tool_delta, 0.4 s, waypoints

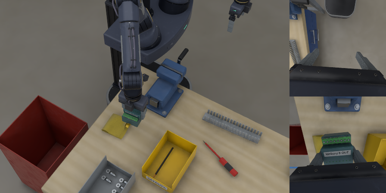R -52 1428 892, 0 100 0, 89 0 -45, 72. L 392 1284 1273, 0 100 0, 53 0 85, 110. Camera 2411, 0 83 56, 100 1 0

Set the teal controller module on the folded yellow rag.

R467427541500500500490 L500500500500500500500
